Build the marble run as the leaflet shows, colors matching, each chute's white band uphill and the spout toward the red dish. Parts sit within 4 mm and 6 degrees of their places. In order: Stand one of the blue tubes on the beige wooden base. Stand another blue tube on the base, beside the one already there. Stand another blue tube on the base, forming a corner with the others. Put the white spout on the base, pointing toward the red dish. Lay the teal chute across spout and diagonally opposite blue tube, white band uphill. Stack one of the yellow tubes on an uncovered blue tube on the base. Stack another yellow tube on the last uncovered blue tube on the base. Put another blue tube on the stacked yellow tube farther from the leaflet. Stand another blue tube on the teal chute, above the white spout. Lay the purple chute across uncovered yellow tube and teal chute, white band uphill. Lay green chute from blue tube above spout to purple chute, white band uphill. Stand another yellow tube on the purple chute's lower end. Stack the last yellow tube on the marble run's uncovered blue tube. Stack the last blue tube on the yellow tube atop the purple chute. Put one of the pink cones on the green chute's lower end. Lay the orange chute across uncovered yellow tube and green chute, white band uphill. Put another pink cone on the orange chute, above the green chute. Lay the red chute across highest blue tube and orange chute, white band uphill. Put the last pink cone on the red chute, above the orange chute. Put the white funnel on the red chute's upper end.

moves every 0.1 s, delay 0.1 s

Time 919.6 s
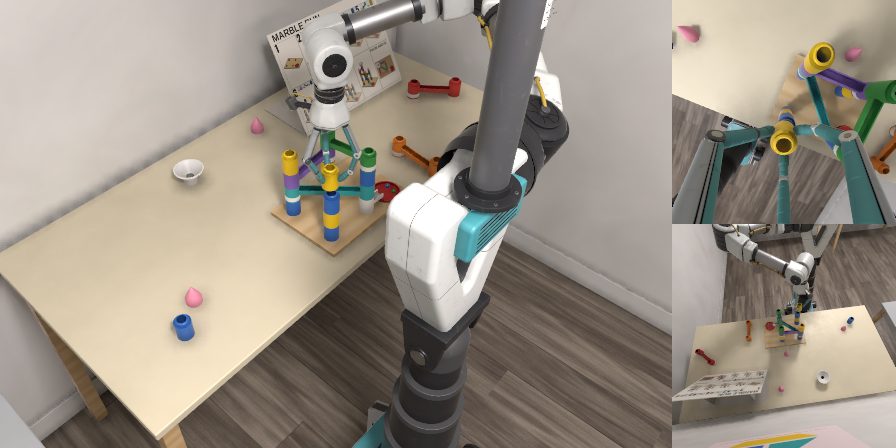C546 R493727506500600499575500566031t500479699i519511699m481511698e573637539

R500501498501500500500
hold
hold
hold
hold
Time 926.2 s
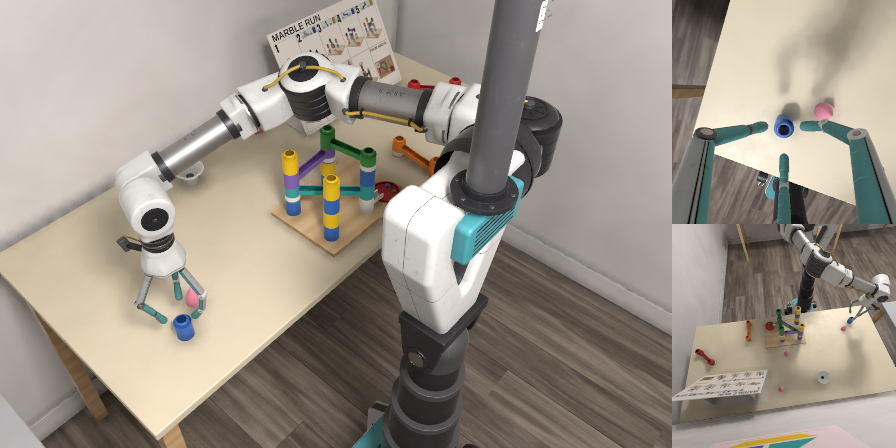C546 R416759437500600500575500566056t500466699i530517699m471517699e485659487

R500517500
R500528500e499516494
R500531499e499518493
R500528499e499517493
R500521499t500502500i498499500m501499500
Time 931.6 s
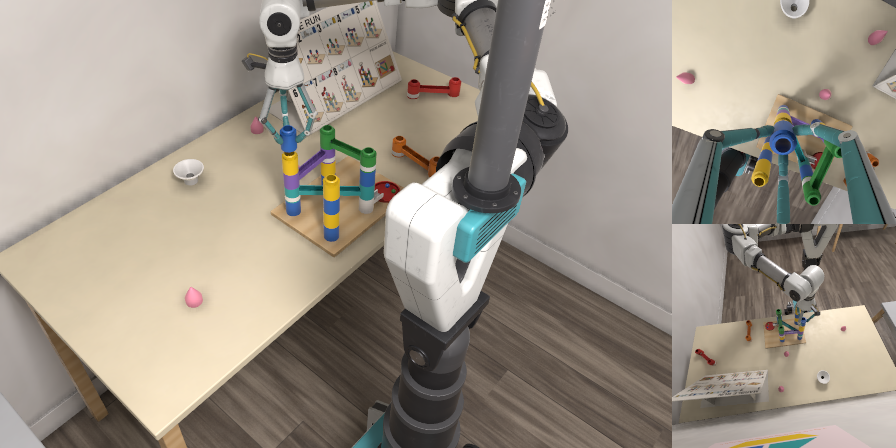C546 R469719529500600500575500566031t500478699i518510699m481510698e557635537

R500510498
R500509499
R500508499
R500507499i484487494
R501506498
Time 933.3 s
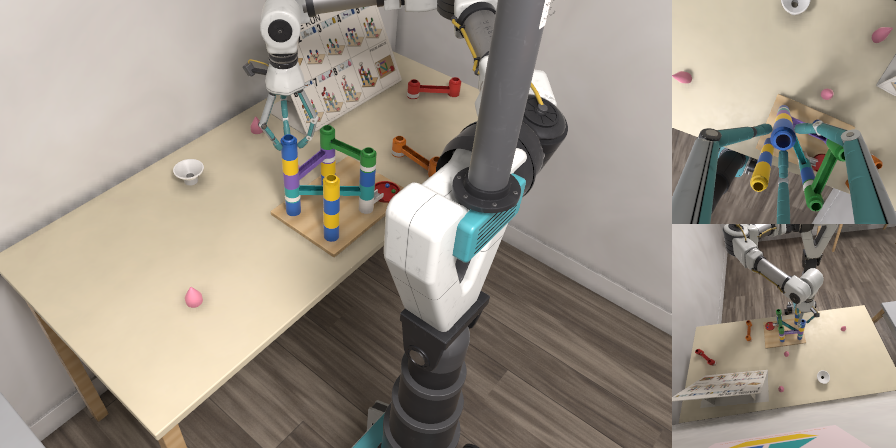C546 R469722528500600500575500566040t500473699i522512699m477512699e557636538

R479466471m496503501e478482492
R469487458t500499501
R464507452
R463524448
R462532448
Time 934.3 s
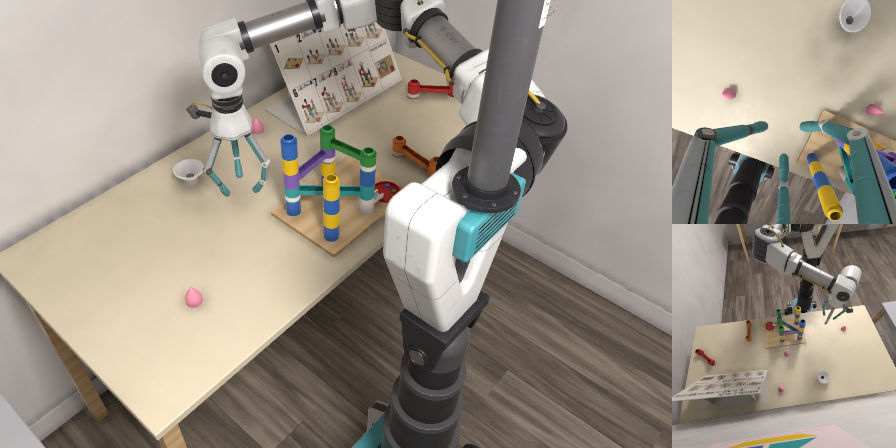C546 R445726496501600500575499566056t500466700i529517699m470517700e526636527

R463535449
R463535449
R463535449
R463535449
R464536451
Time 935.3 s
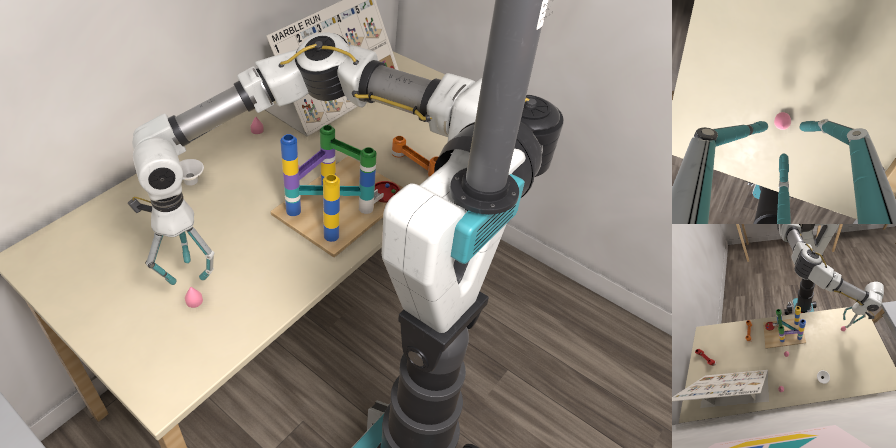C546 R417756460501600500575499566056t500466700i529517699m470517700e492656499

hold
R500501499
hold
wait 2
R500508499
R500518499
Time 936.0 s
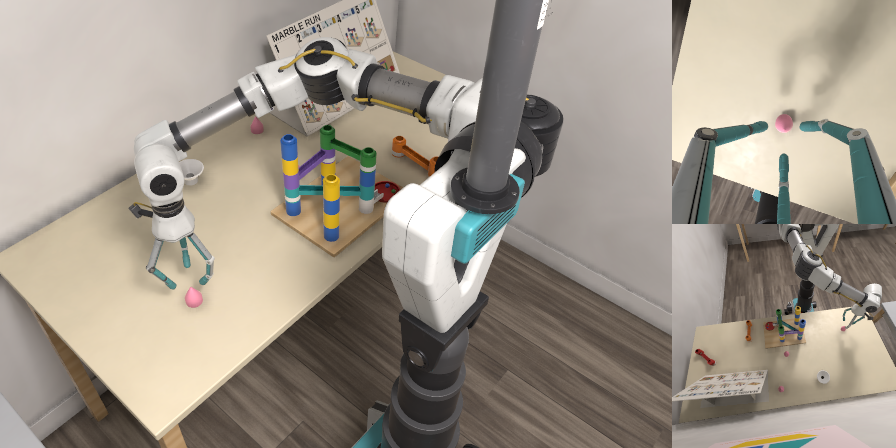C546 R417759459500600500575500566056t500466700i529517699m470517700e492658499

R500534499
R500542499
R501541499
R500532499t500504500i498499501m503499500
R500519499t500509500i494496501m508496500
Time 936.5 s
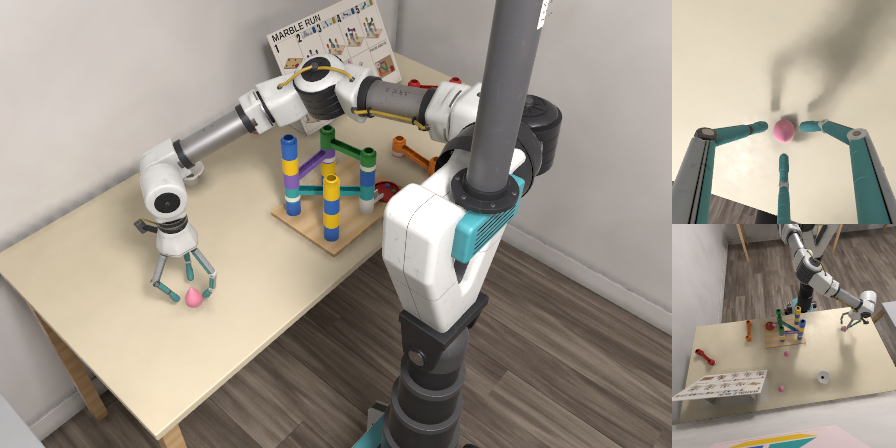C546 R417772459501600500575500566056t500466700i529517699m470517700e491667496

Rt500513500i490494500m511494500
R500503499t500502499i498499499m502499499
Rt500507498i491495498m508495498
Rt500512496i485491495m515491495
Rt500518495i479488493m521488493
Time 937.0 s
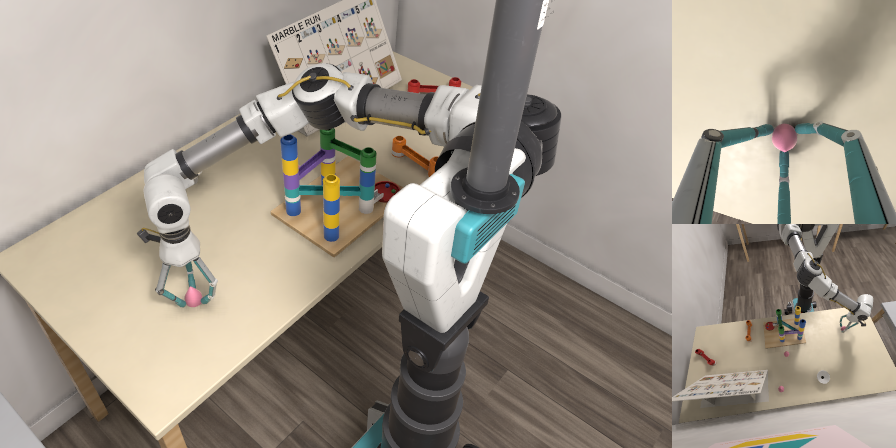C546 R417777459500600500575500566037t500476699i522513699m479513699e491670495

hold
Ri479488493m520488493
R501493498e499494501
R501483499
R502468500m521488493
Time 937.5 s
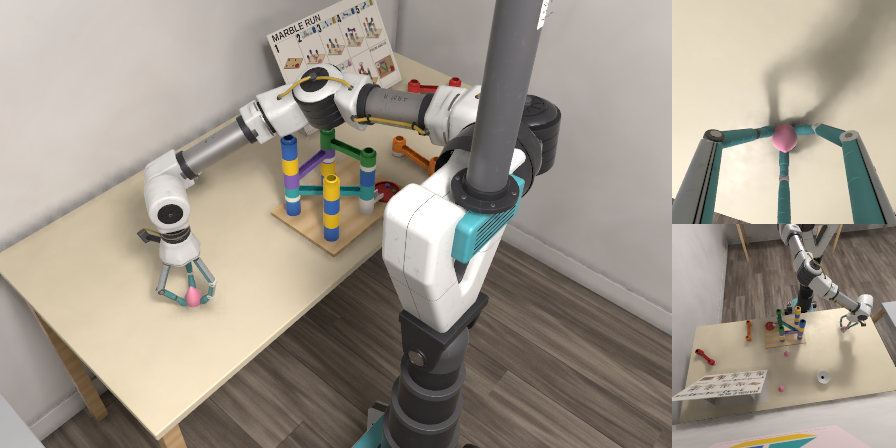C546 R417777459500600500575500566032t500479698i520512699m480512699e491669495

R505454503
R508443506
R511439509
R514438511
R516438512
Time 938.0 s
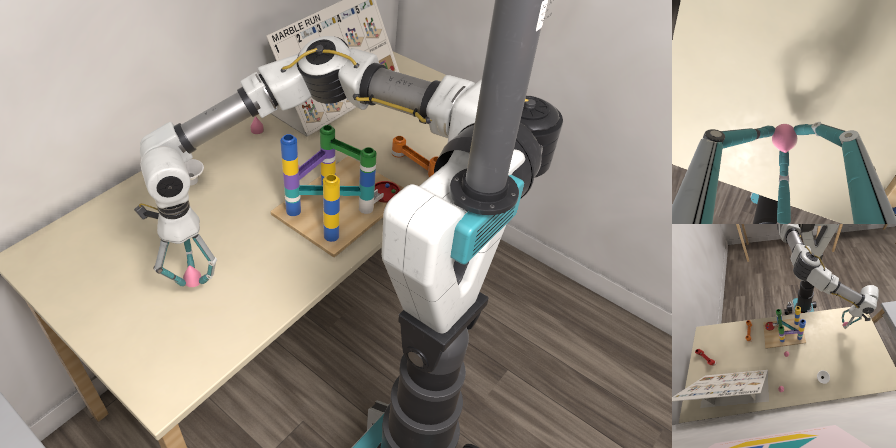C546 R419759461500600500575500566032t500479698i520512699m480511699e494657501

R516438512
R516438513
R516439513e521464516
R516439513
R516439513
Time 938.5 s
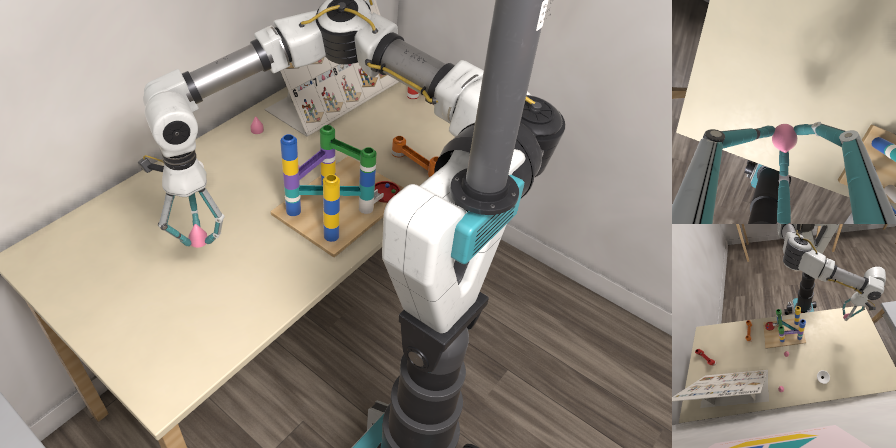C546 R426734467500600500575500566032t500479698i520512699m480511699e502641510

R516438512
R515444512
R512453509
R509468506t500515496i479489493m521489493
R505482502
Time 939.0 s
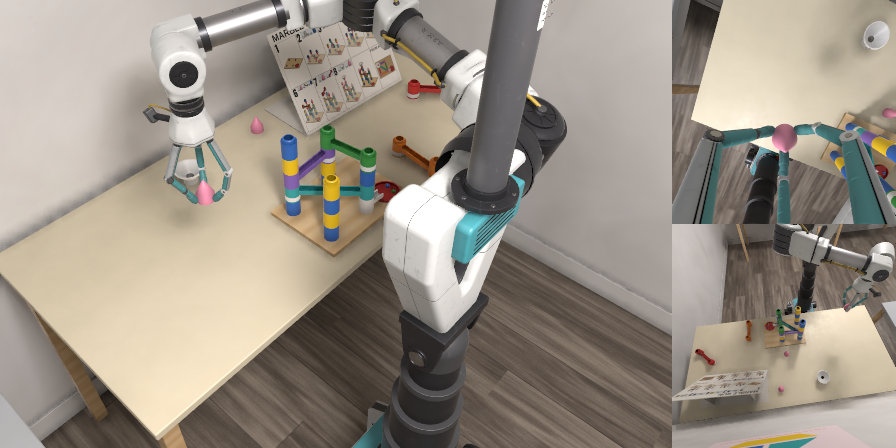C546 R432710473500600500575500566032t500479698i520512699m480511699e510629514

hold
hold
hold
B500499500
B501494500
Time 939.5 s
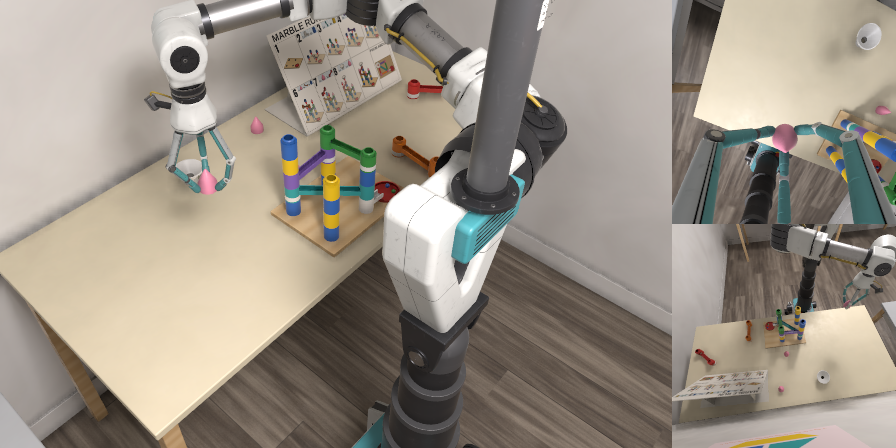C546 R433706474500600500575500566032t500479698i520512699m480512699e512627515

B502485500
B503474501
Rt500514496m522489492 B504464501
R505498505499500501500 B505455501
B506448501
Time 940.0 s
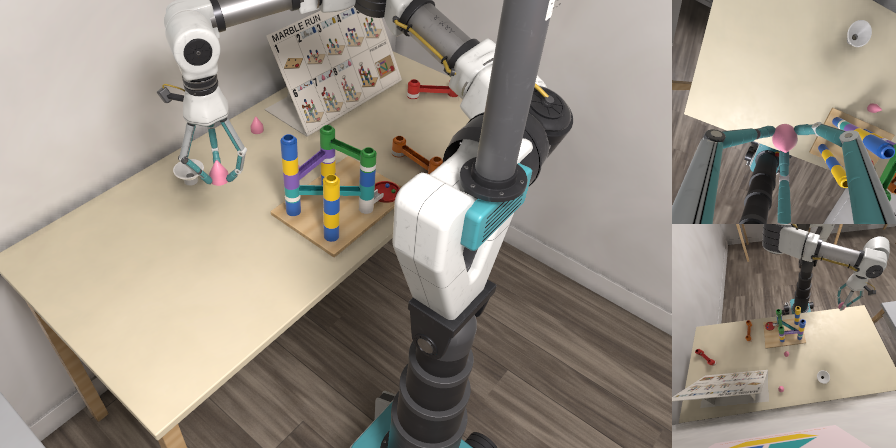C546 R439706483501600501575499566032t500479698i520512699m481512699e518627524

B507442501
R502499500 B508438501
B508435501
B508433501
B508434501
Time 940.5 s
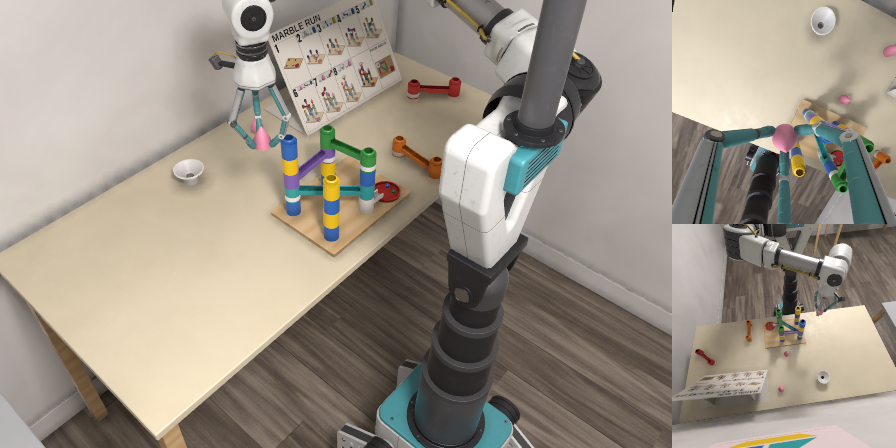C546 R459706511500600500575500567032t500479698i520512699m481512699e536627550

B507436501
B507439501
B507445500
B506452500
B504460501
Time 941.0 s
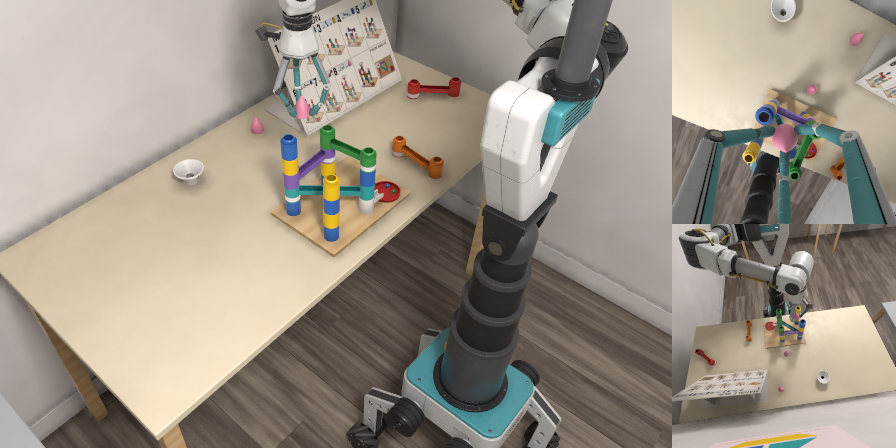C546 R478705538500600499575501567032t500479698i520512699m481512699e555627577

B503469501
Ri478489492 B503480500
B502490500
hold
hold
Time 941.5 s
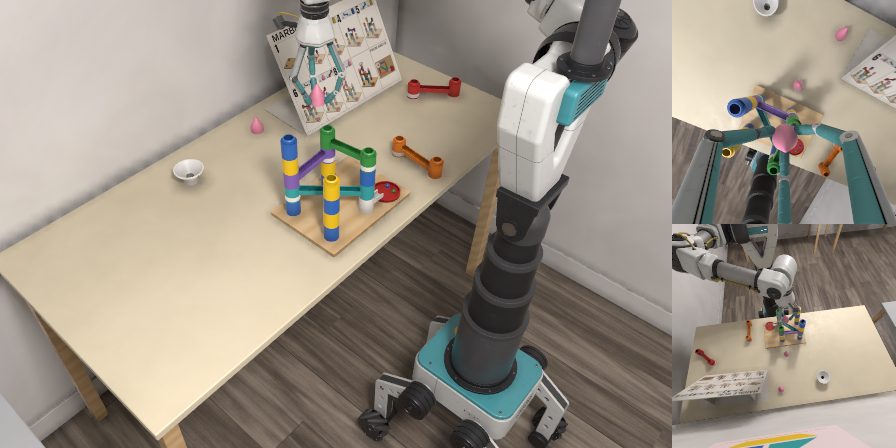C546 R485705548500600499574501567032t500479698i520512699m481512699e562627588

hold
hold
hold
hold
hold
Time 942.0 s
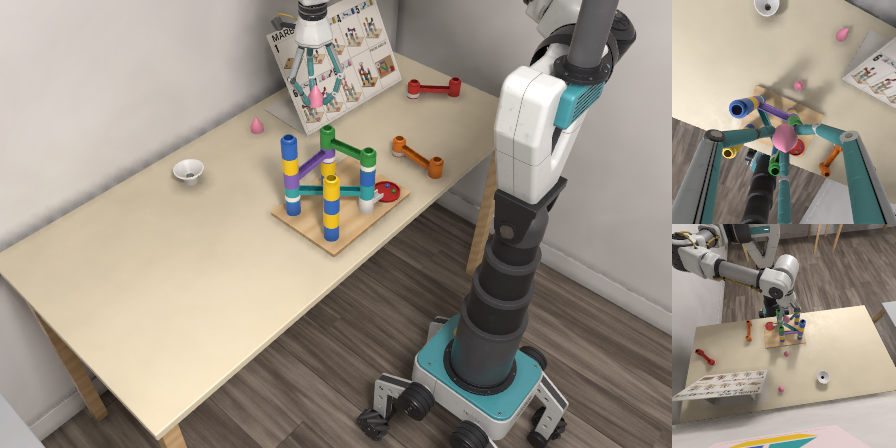C546 R484706547500600500574500567032t500479698i520512699m481512699e562627589

hold
hold
R505508501
R510518505
R515531508500501500500
R516537509
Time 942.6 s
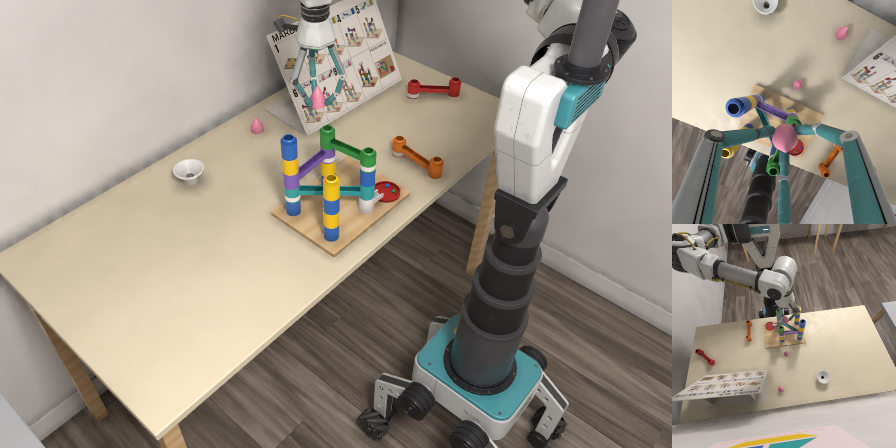C546 R486708548500600500574500567032t500479698i520512699m481512699e564628591

R512535506
R506528503
R502519500
R500511498
R500505498
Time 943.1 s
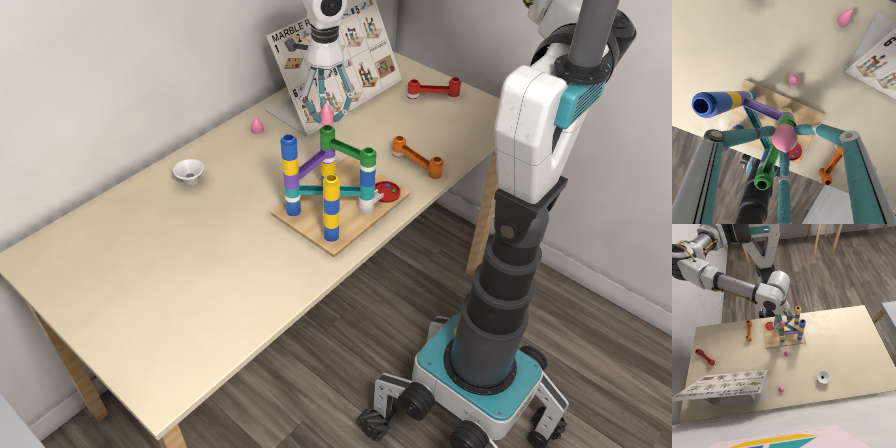C546 R490721551500600500575500566032t500479698i520512699m481512699e566634595

hold
hold
Rt500513497i477489492m523490492
hold
hold
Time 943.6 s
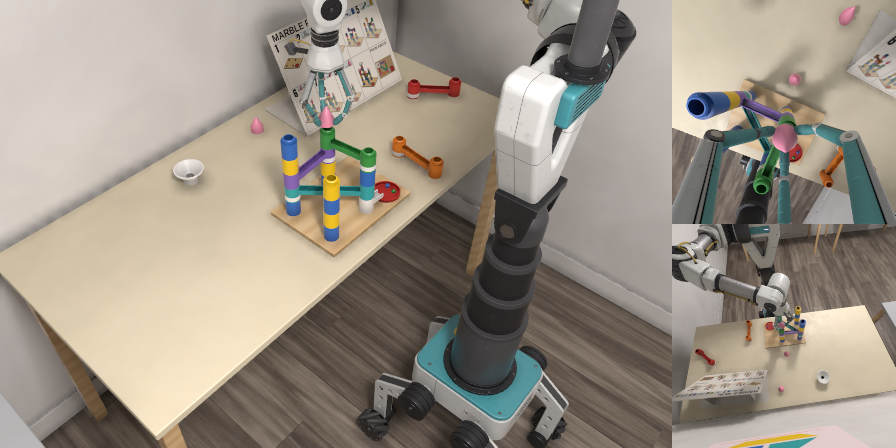C546 R490723551500600500575500566032t500479698i520512699m481512699e566635595

R502500500
R503502501501500499500
R502504502
R501506501
R500507499
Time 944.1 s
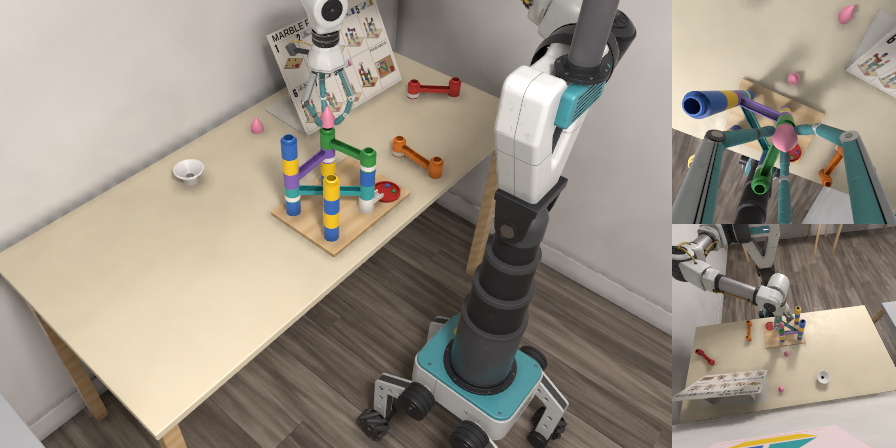C546 R490723552500600500575500566032t500479699i520512699m481512699e566635595

R500508498
R501508498
R501508498
R501507499
R500506499
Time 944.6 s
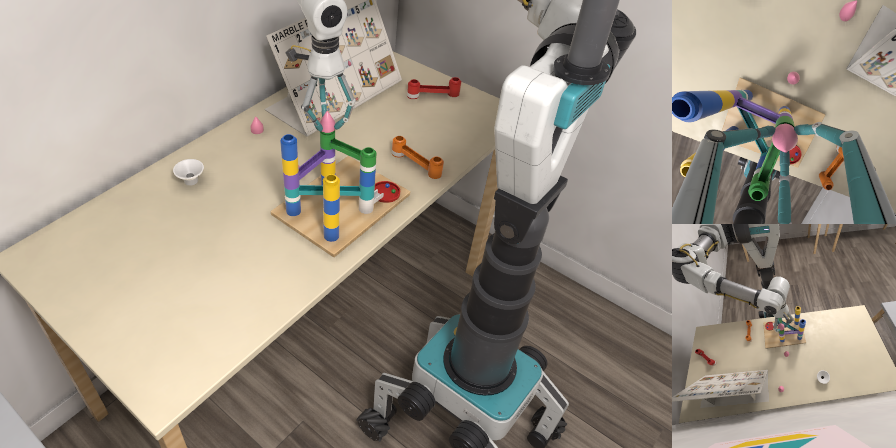C546 R490727552501600500575499566032t500479699i520512699m481512699e566637595

R500504499
hold
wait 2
Rt500507499i488495497m512494497
R500498498t500499500i500500501m500500501
Ri501500500m499500500
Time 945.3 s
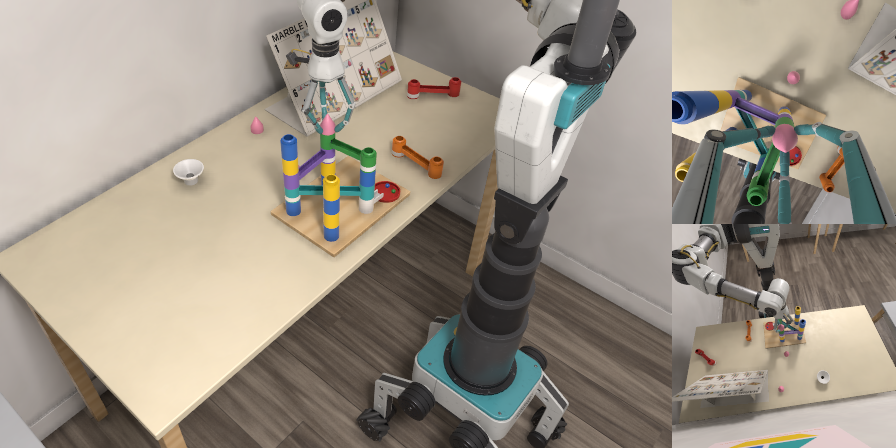C546 R491729552501600500575499566032t500479699i520512699m481512699e566638595

R500498498t500498500i501501500m499501500
R500496498t500498500i501501499m499501499
R500492499t500498500i502501500m498501500
R500477499t500491500i507504500m493504500
R502463500t500497500i502501500m498500500
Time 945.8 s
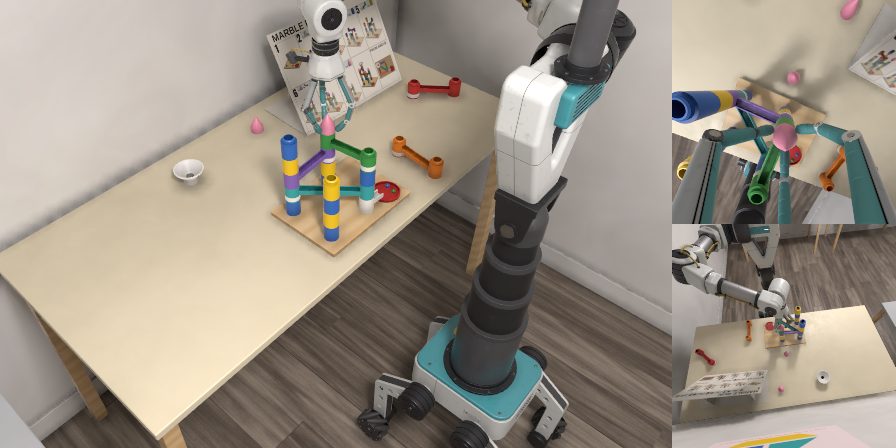C546 R490728552501600500575499566038t500476699i522514699m478514699e566638595

R513455505t500499500i500499500e518475506
R527458511500499500500
R544476519500498500500i499499500m500499500
R554498523t500499500
R559516526500498500500
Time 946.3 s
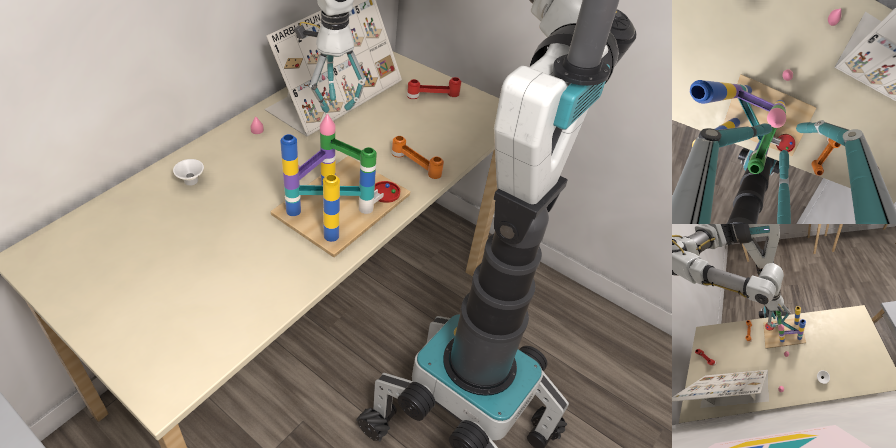C546 R497713555500600500574500567043t500472699i525514699m476514699e574629598

R560525526500498500500
R560528526500497499500
R559530525e558517521
R558532524500498499500e560518518
R556534524500498500500e560519514
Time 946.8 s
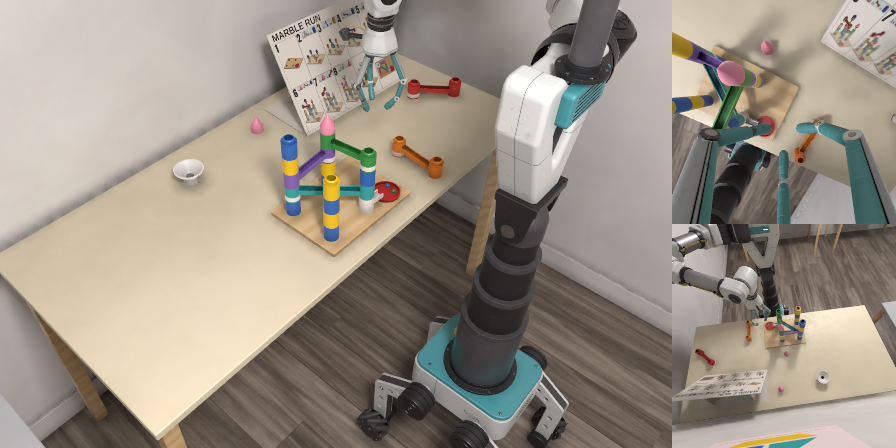C546 R520721566500600500572500569044t500471699i525514699m475514699e598634610

R555538523500498500500e560521511
R551542522500498500500e555522507
R546549519500498499500
R538553516500498499500
R527552510
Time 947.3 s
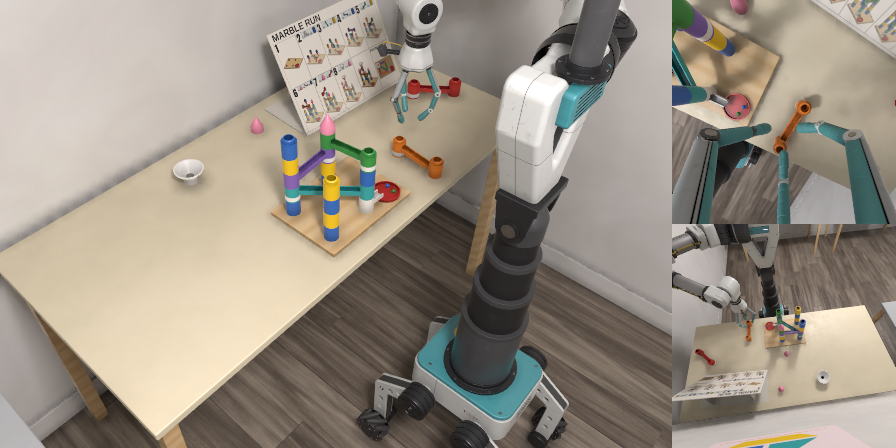C546 R543737577499600500570501571044t500471699i525514699m475514699e622643614

R516546506
R508535502
R503524500
R501513499
hold
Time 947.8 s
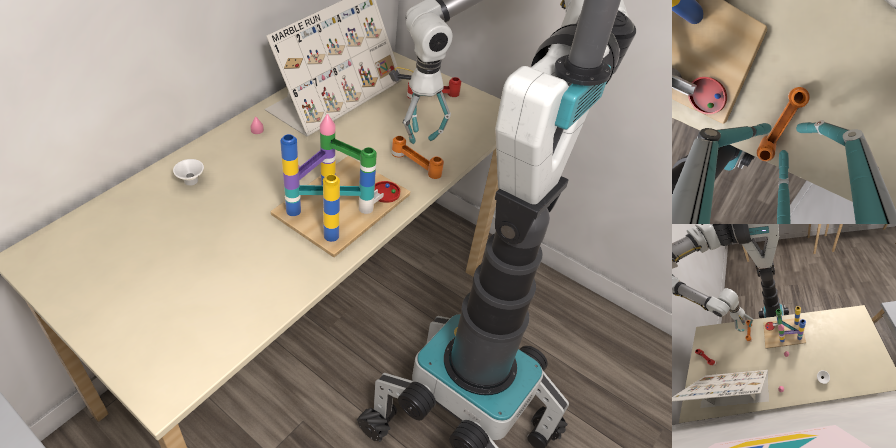C546 R552757581500600500569500572044t500471699i525514699m475514699e626651615

hold
hold
hold
R500507498e500502500
R500517498e496505500
R500529498
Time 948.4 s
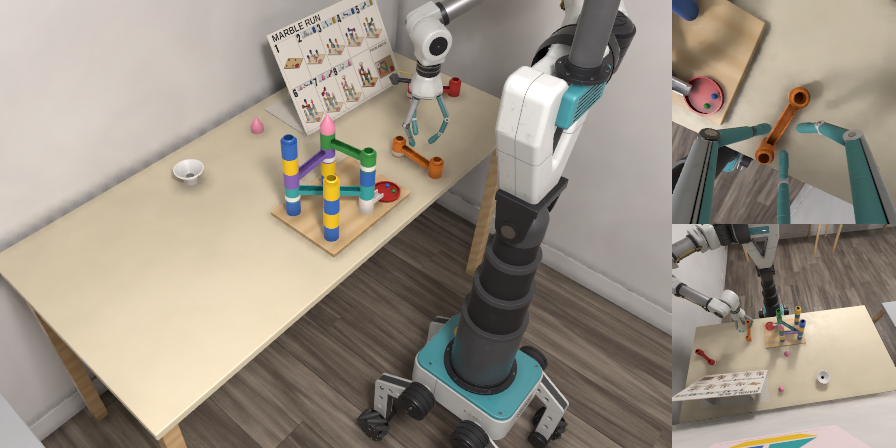C546 R552760581500600500569500572044t500471699i525514699m475514699e626652615

R500536499
R501534499
R501525499t500502500i498499500m502499500
R500514499t500507500i493496500m507496500
R500507498t500511500i490494500m510495500
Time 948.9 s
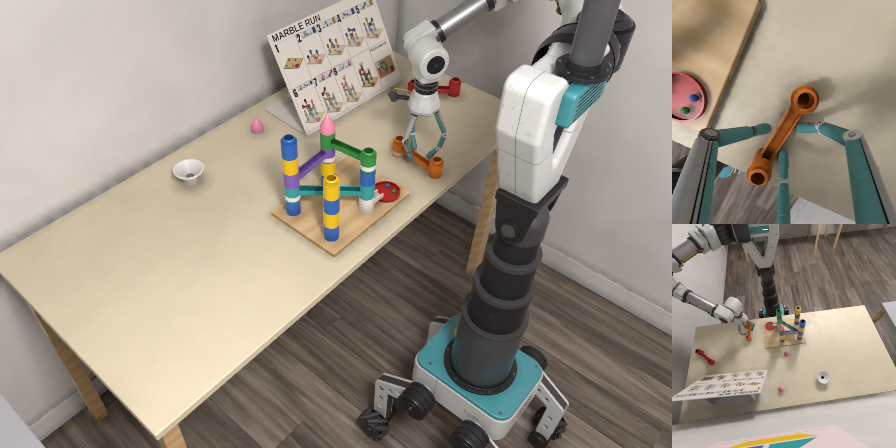C546 R552772581500600500569500572044t500471699i525514699m475514699e622658615

Rt500511500i490494500m510495500
Rt500501499i498499499m502499499
R500500499t500506497i492494496m507494496
Rt500513495i485489493m514489493
Rt500515495i485488493m515488493
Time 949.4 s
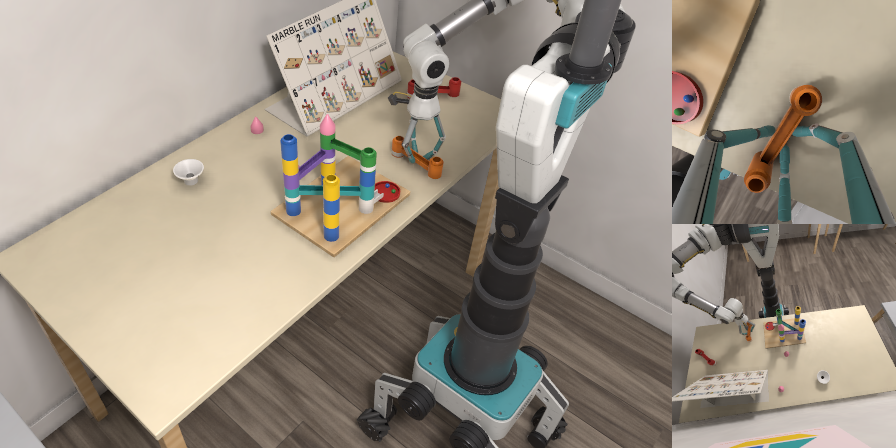C546 R552775581500600500569500572026t500479699i516510699m485510699e621659615

Rt500517495i488488495m513488495
R500493499t500518494i492488496m508488496
R500482499t500516496i493488497m507488497
R499465498500495500500i488490495m512490495
R499449497500486500500e514476500
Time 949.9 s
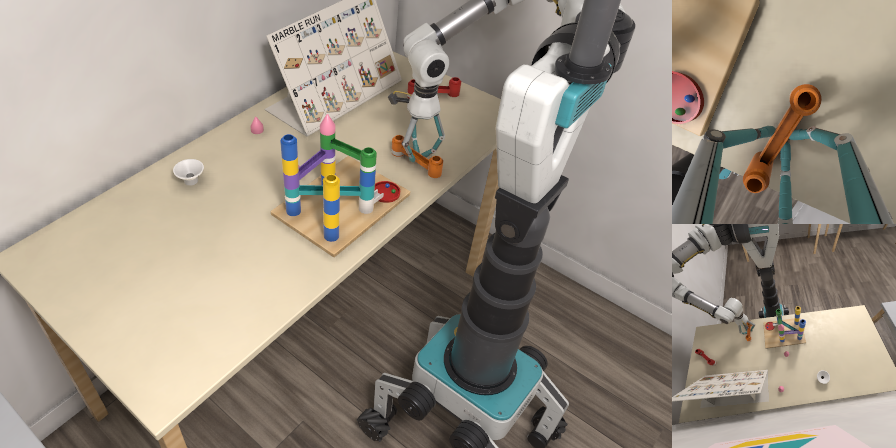C546 R552774581500600500569500572018t500479698i510509697m490509697e622658615

R497438494499477500500e513472499
R494433492499473499500t500517495i492489495m508489496e508469499
R491432487499471499500
R487433483499471499500
R483437476499471499500
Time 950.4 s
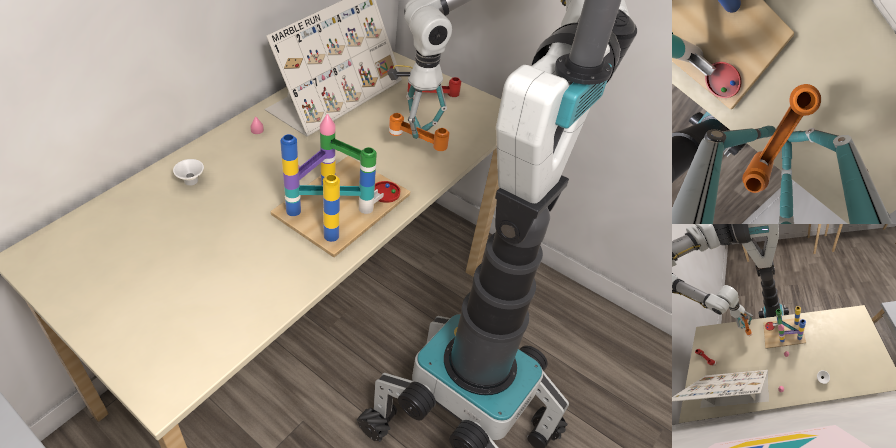C546 R550749579500600499545501589015t500479699i506509696m494509696e625647615

R478441471499471499500t500516495i493488496m506488496
R472447464499471499500e465474495
R467454459499471499500e456475493
R464462454499471499500e448479490
R461470451499472499500i494487496m506488496e443485487
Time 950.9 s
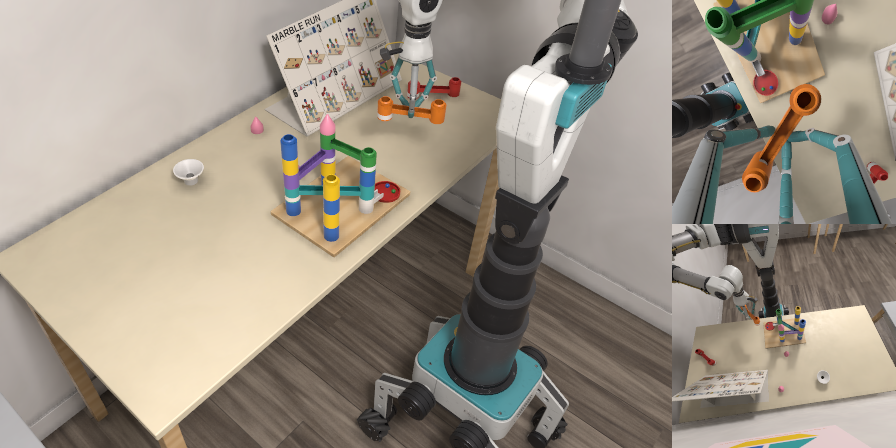C546 R541726567502600498505502600015t500479699i506509696m494508696e613636613

R459477449498472500500e442489484
R458484447498472500500e440492480
R458487446498471500500e441496478
R457489445498471501500t500517495i495487496m505487496e441499474
R457490445498471501500e443500471
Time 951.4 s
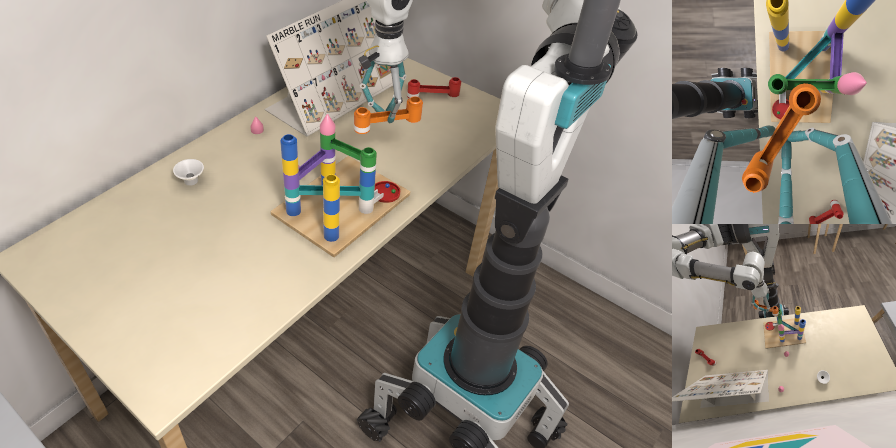C546 R526717548504600497468504595015t500479699i506508696m494508696e587630605

R457490445498472501500e445502468
R460494448498474501500e450505468
R465501454498477501500e457508470
R474510466498484501500e468511477
R485516480499491501500i496487496m504487496
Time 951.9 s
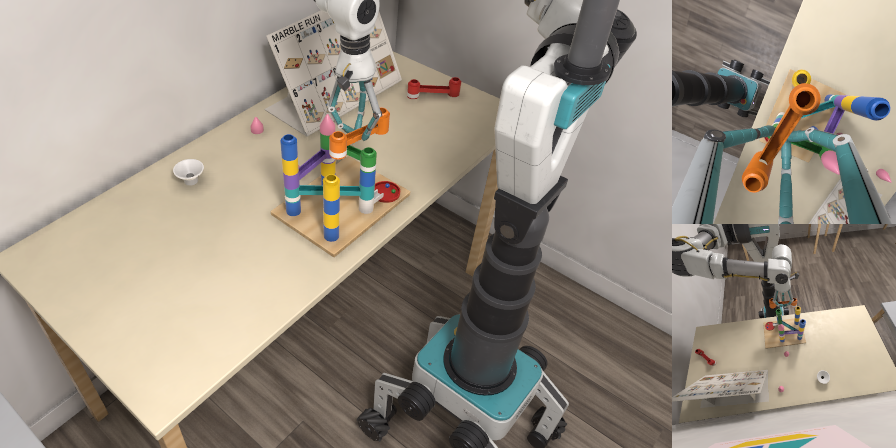C546 R507714524505600496431506572015t500479699i507508696m494508696e563631591

R494517491
R499513497
R501508499
R501504499500500500500t500518494i496487497m503487497
hold
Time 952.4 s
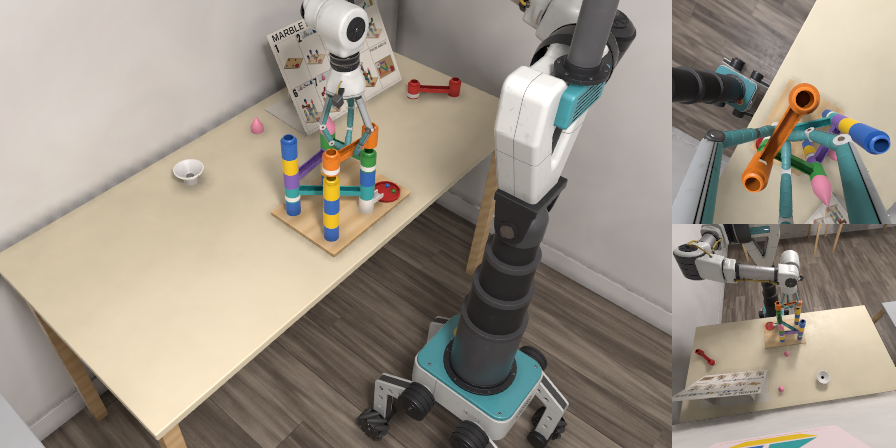C546 R503720520505600496425506566015t500478699i507507696m494508696e558634588

hold
hold
R499502499499500499500
R499506499i498487497m502487497
R499510499499499499500
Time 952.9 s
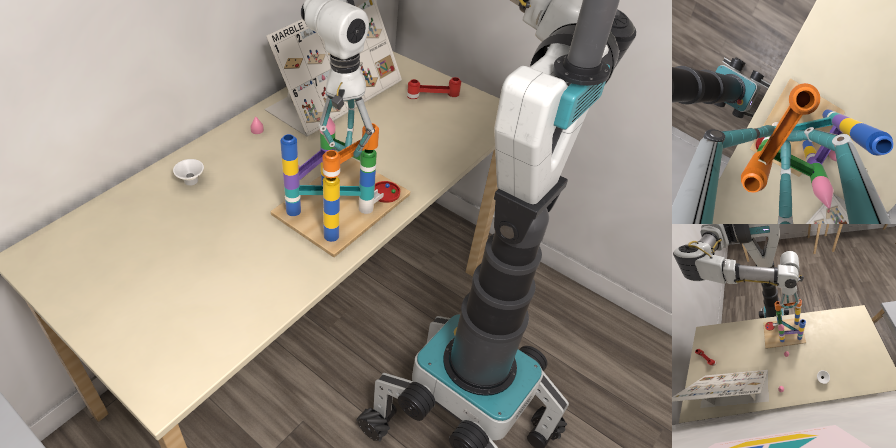C546 R503720520505600496425506566015t500478699i506507696m493507696e558635588

R499510499
R500509498
R500508498
R500507498
R500506498
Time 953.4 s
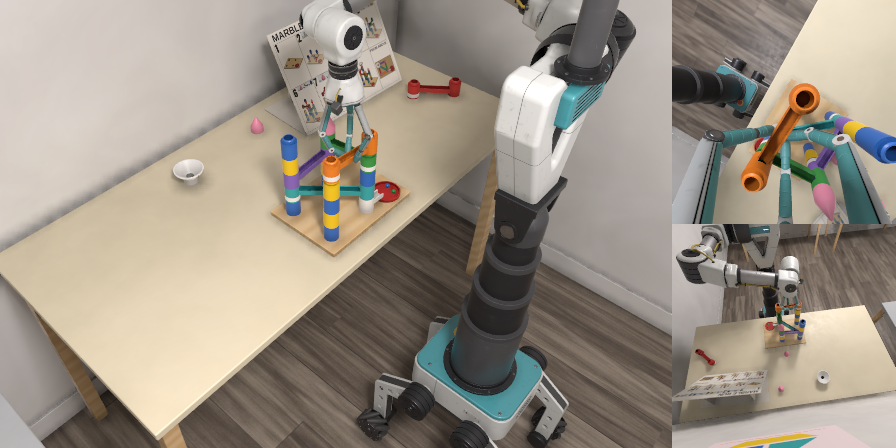C546 R503725520506600494425508565015t500477699i507507696m493507696e558638588

R500504499
hold
Rt500519494i499487498m501487498
hold
hold
Rt500510498i499494499m501494499
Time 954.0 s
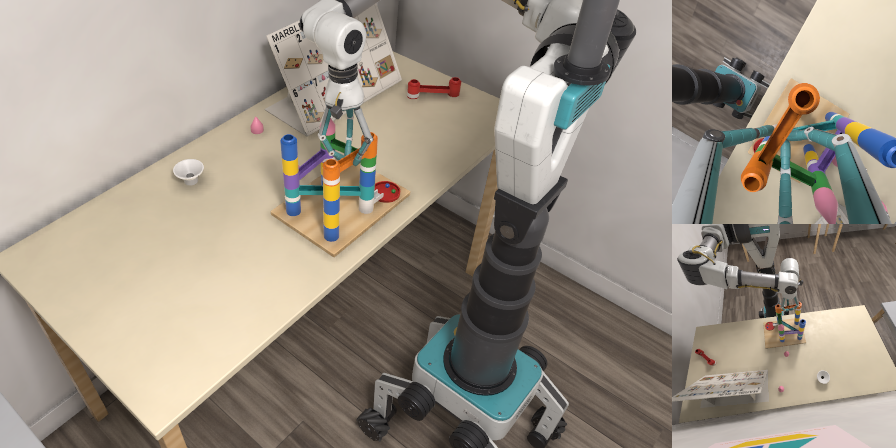C546 R503727520506600494425508565015t500477699i507507697m493507697e557639588

R500498498t500501500i500500499m500500499
Rt500499500i501500500m499501500
R500497498t500499500i502500500m498501500
R500496499t500498499i503500500m498500500
R500492499t500498499i503501500m497501500
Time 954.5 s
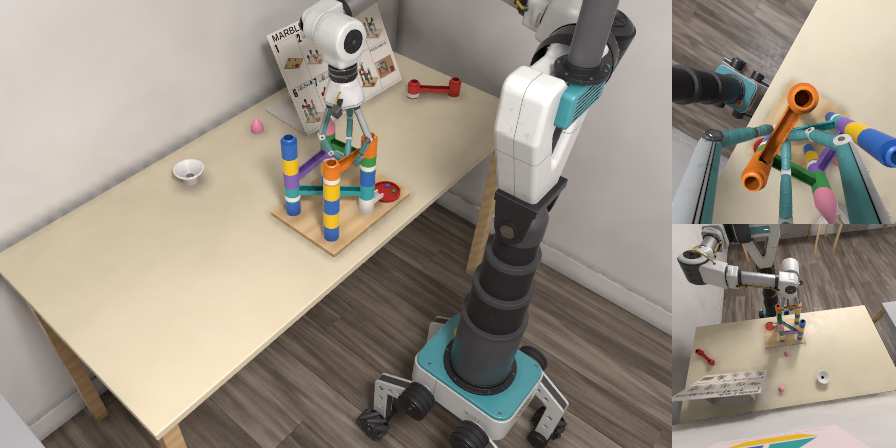C546 R503726520506600494425508565019t500475700i508508697m492508696e557639588

R501478499t500493499i513506501m489505501
R499462500500502500500t500497501i510504502m490504502
R494452507501512500500t500493501i513505502m487505502e509472500
R486451518502523500500t500493501i511505502m488505502
R476462531503532499500t500495500i509504501
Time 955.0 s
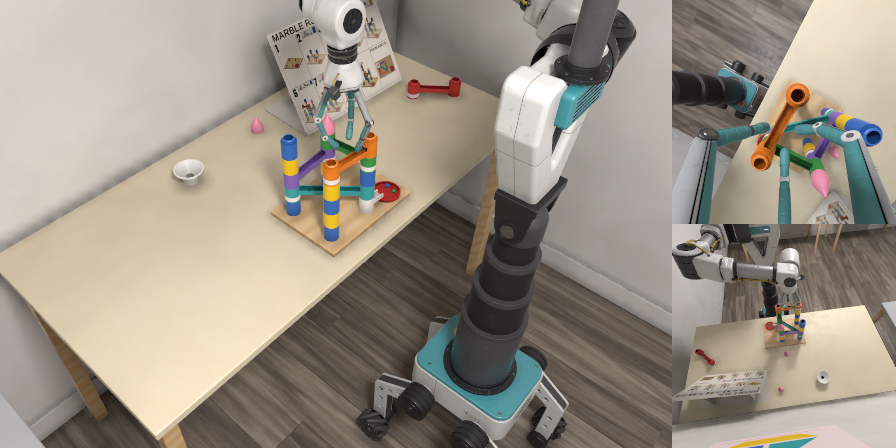C546 R502714521505600494430508571044t500467700i523514699m478514699e559634588

R469477542503536499500t500500499
R464492549503537500500t500502500m498501500
R462501551503537500500
R462508551503537500500
R462514550503537501500
